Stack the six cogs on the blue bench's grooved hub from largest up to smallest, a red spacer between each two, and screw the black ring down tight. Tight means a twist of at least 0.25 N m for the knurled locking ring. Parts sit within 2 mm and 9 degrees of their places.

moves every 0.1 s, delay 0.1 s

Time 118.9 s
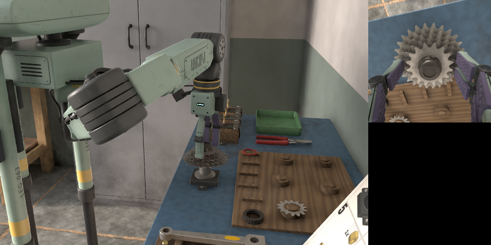C520 R513596463500600500537500593078e471545384

R501486499
R500480500
R502477502500500500471
R510481509
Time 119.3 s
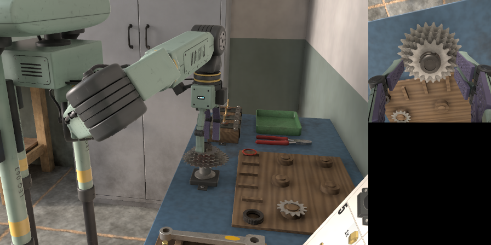C520 R514589463500600500537500593078e471542385

R518488517500499500500
R525495524500497500500
R529499528500496500500e539499522
R531503531500495500500e545508524
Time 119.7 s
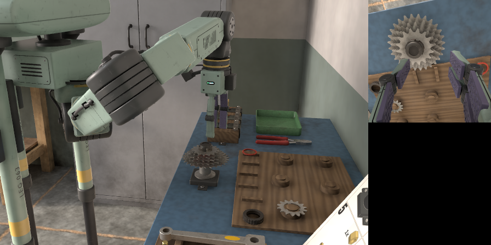C520 R522584471500600500534500594051e484539393

R532506532500495500500e542507527
R531508531500495499500
R531509530500494499500
R529513529501495499500
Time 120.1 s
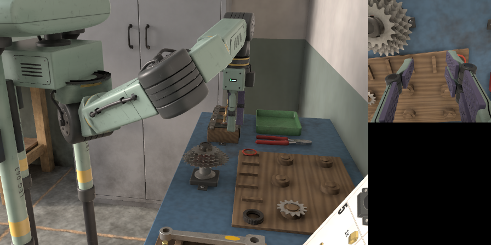C520 R534586483499600500528501596049e497541403

R526517527501495499500
R520523521500495499500
R514528514500496499500
R508529507501497499500
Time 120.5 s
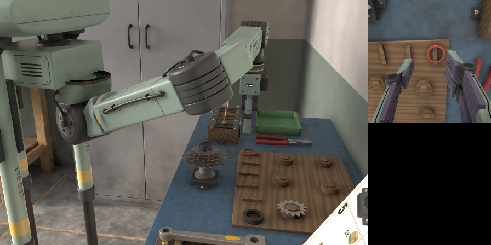C520 R546595495499600499520501598049e510545414

R503526502
R501521501
R500517501
R500512500
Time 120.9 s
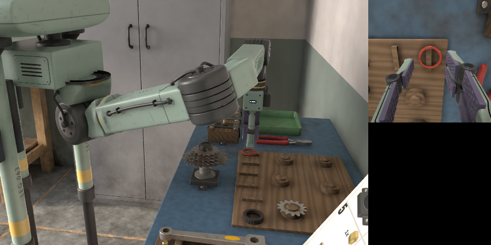C520 R548606497500600500518500598049e512550414

R499506499
R499503500
R500503500
hold
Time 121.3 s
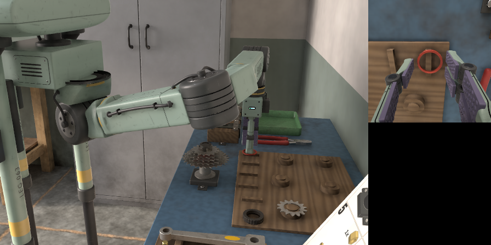C520 R547608496500600500518500598049e512551413

hold
hold
R501501500
R501502500
R501504500
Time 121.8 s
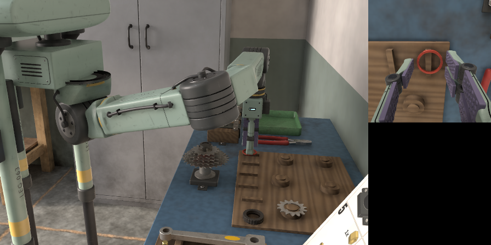C520 R548609496500600500518500598049e512551413

R500505500
R500504500
R500503500
hold
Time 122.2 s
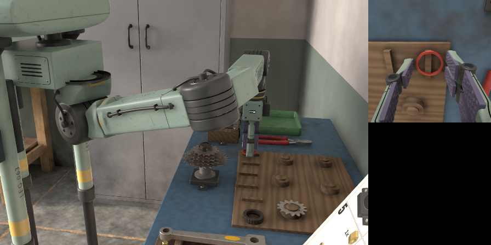C520 R548611496500600500518500598049e512552413

hold
R500500500
hold
R500500500500500500486
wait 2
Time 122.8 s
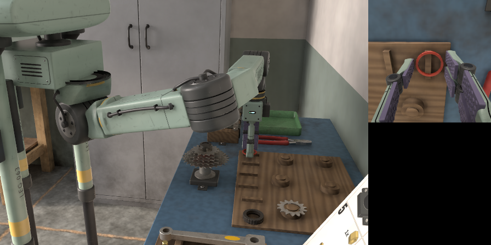C520 R548611496500600500518500598042e512552413

hold
hold
hold
hold
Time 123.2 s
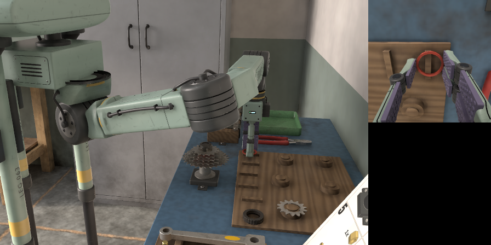C520 R548611496500600500518500598040e512552413

hold
R500495500
R500489500
R501483499
R501480499
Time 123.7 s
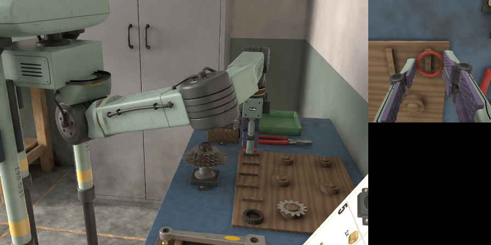C520 R548607496500600500518500598040e511550414

R500477500
R499474500
R496472498
R493472494
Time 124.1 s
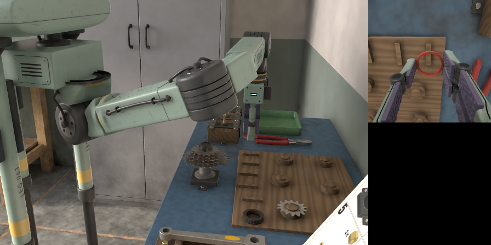C520 R547595496500600500518500598040e510545414

R488474488
R483477483
R479483478
R476489476e477494478
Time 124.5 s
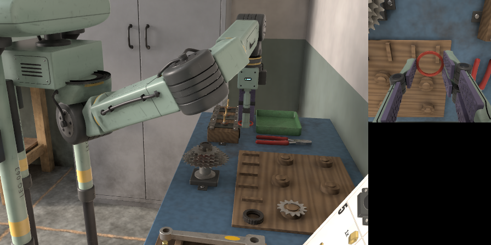C520 R540585489501600500518499598040e503542408

R474493475
R473494474
R475496475
R475498475
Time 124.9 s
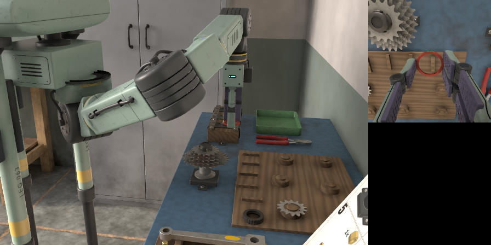C520 R529583478501600500518499598040e492542397

R475500476
R476501477
R478502478
R481503481
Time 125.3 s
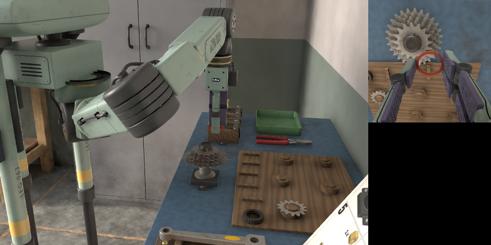C520 R519583468501600500518499598040e483544390

R486507485
R491512490
R495514495
R498512498
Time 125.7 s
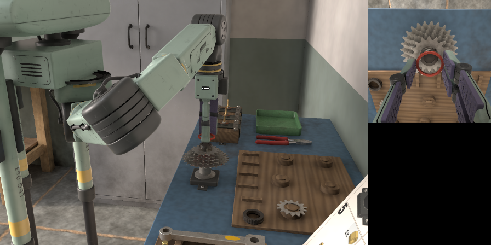C520 R514587462500600500518500598040e475550384

R500508500
R500505500e499500500
R500504500e498498500
R500503500
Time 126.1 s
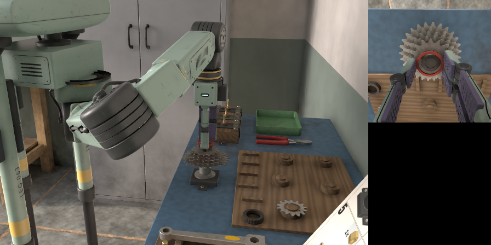C520 R514590462500600500518500598040e475551383

R500503501
R500503501
hold
hold
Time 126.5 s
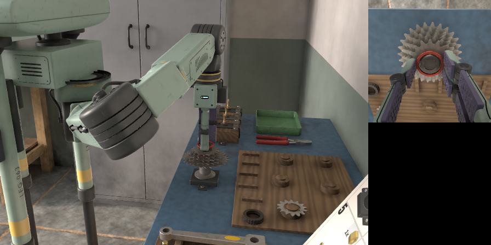C520 R514591463500600500518500598040e475551383

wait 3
R500501500
R500502500
hold
R500501500
R500502500
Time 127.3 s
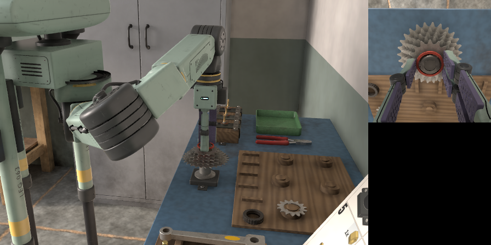C520 R514592463500600500518500598040e475551383

hold
hold
hold
R500502500
R500503500
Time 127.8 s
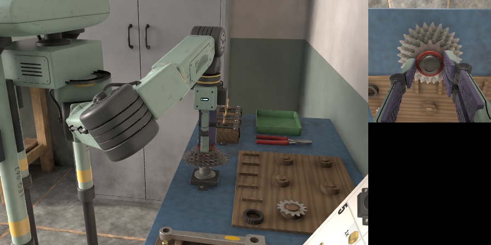C520 R514592463500600500518500598040e475552383

R500503500
R501503500
hold
hold
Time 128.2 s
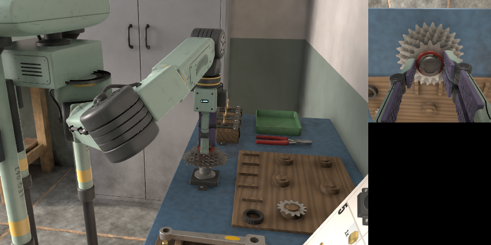C520 R514593463500600500518500598040e475552383

R500501500500500500514
R500501500500500500512
hold
hold
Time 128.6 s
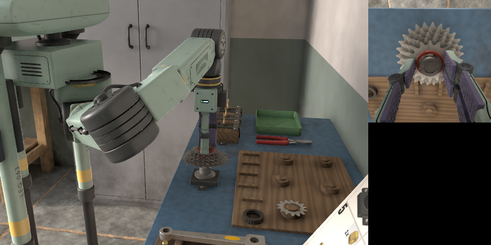C520 R514594463500600500518500598050e475552383

hold
hold
R500495501
R500488501500500500519
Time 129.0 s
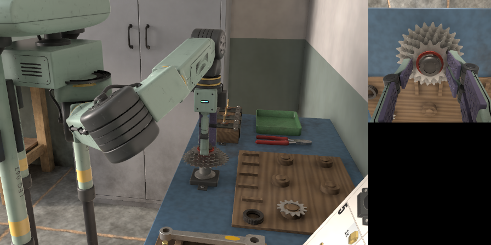C520 R514593463500600500518500598053e475552383

R500483499
R502481497
R510484490e494491501
R517490483e486485500
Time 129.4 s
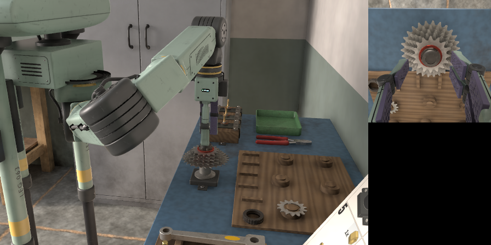C520 R516585461500600500518500598071e474548384

R522495478500502500500e488490499
R526499476500503500500e495500498
R528502474500504500500
R529503472499505499500
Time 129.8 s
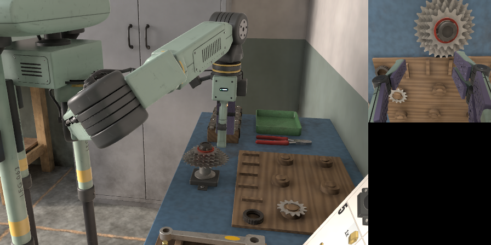C520 R527584450499600501522499598072e471547383

R529504472499506499500
R531506471500506499500
R531506471500505499500
R530506471499505500500e503495503
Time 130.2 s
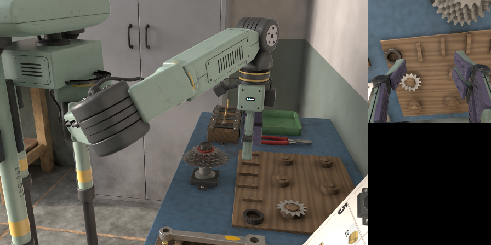C520 R540586438500600501530499595072e473550383

R529506471499506500500e500486505
R528505473499506499500e503492504
R525510476499505499500e506502502
R523517479500505499500
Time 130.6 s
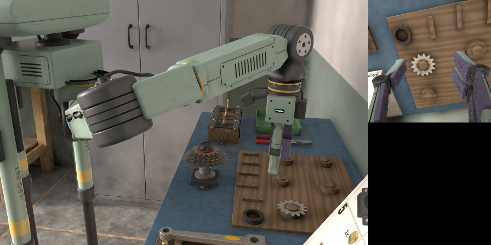C520 R551589427499600500537500593072e474547384

R517523485500504499500
R511525491499503499500
R506525496499502499500
R502523498
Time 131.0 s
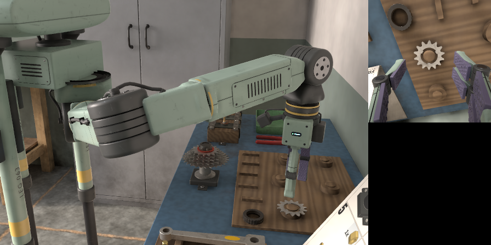C520 R558600421499600500542500591072e477553384

R500519499
R500515500
R500510501
R500505501
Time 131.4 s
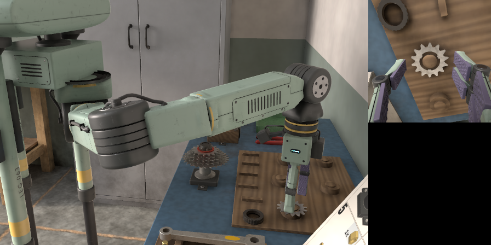C520 R558607421500600500543500591072e476556382

R500503500
hold
hold
R500500500
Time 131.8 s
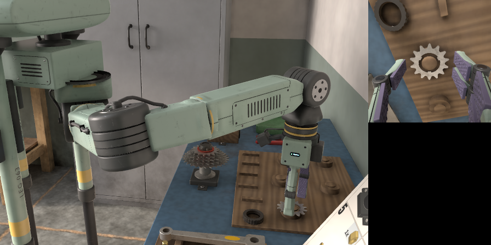C520 R558608420500600500542500591072e476557382

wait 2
R501501500
R501502499
R501504499
R500504500
R500504500
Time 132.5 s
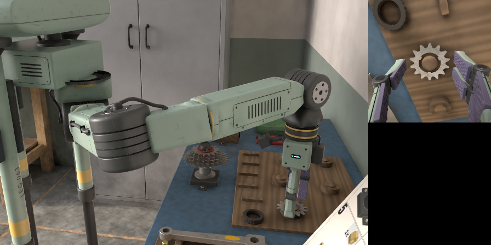C520 R558609420500600500542500591072e477557382

R500503500
hold
hold
hold
R500500500500500500477
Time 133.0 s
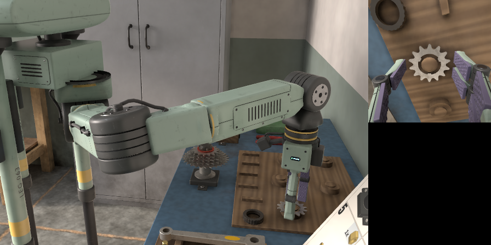C520 R558610420500600500542500591072e477558382

hold
hold
hold
hold
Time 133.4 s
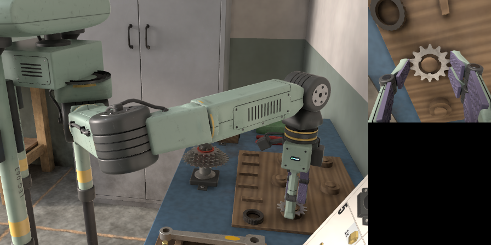C520 R558610420500600500543500591060e477558382

hold
hold
hold
hold
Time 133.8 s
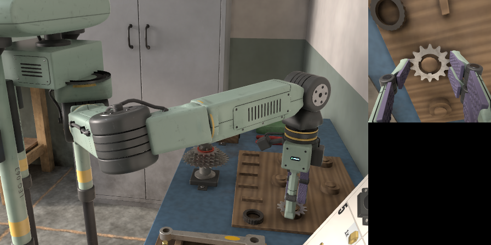C520 R558610420500600500543500591059e477558382

hold
R500496500
R500491500
R500486500
R500483500
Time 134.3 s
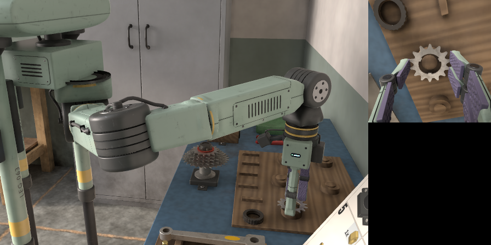C520 R558607420500600500542500591059e477556383

R500479501500497500500
R500477502500494500500
R498474503500492500500
R495474505500490500500
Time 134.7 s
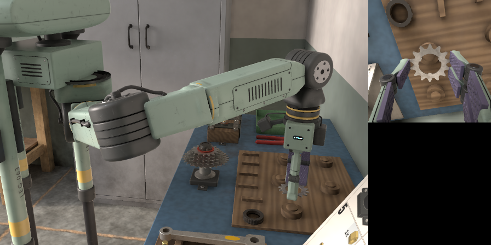C520 R558597421500600500535500594059e477552384

R489475510500489500500
R484478515500489500500
R480484519500489501500
R477489522500489501500
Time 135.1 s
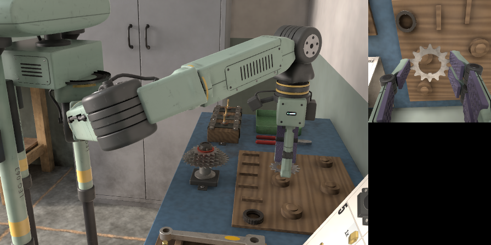C520 R552588426501600500521500598059e475549384

R474493524500488501500
R473495525501488501500
R474496525501488501500
R474496526501488500500
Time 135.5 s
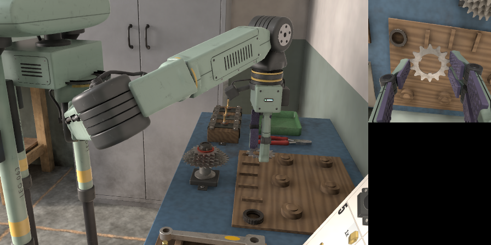C520 R540584438500600500501500600059e472547383

R474495526500488500500e497496500
R474496526500488501500e499495501
R475498524501489501500e500497501
R476499523501489501500
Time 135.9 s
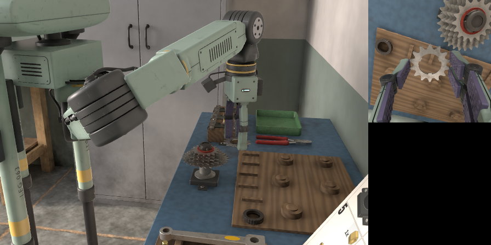C520 R528583449501600500483500598059e471545384

R477499522500490501500
R478500520500491501500
R480500518501492500500
R482502517501494500500
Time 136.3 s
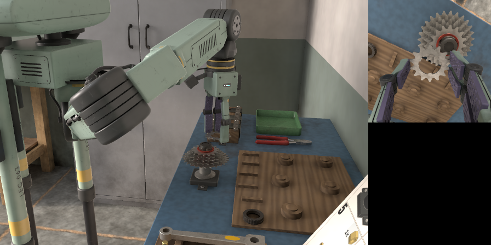C520 R519583457500600499470501595059e472545384

R487506513
R491510510500499501500
R494512506
R497511502
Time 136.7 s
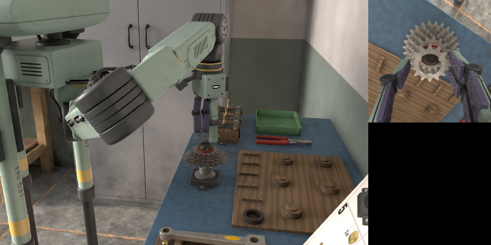C520 R514586463500600500466500594059e474546385

R499508500
R501505499
R501504499
R500503500
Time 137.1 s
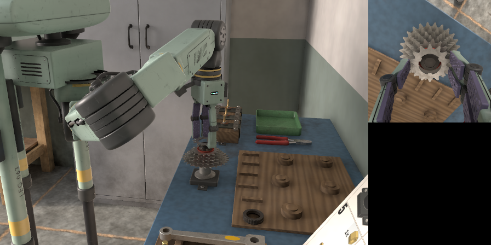C520 R514589462500600500466500594059e474547384

R500503500
hold
R500501500
hold
